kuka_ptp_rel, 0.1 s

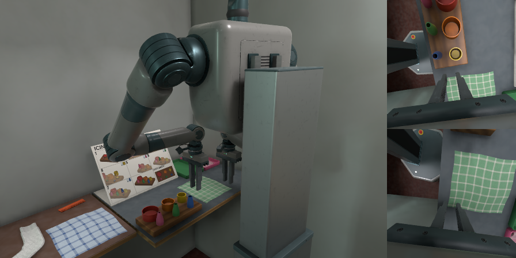R joints -11 11 -2 121 11 -108 93, 353 -282 56, 1 0 -100, 100 9 1, 28. L joints 46 8 -94 105 46 -92 13, 359 -73 90, 0 0 -100, 99 10 0, 29. Torso joints 942. Base. Camera -494 591 658, 76 -59 -26, -61 -79 -2

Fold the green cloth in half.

L: PTP_REL {A1 -0.89, A2 -1.26, A3 -0.59, A4 -2.06, A5 -0.86, A6 0.86, A7 -0.14}
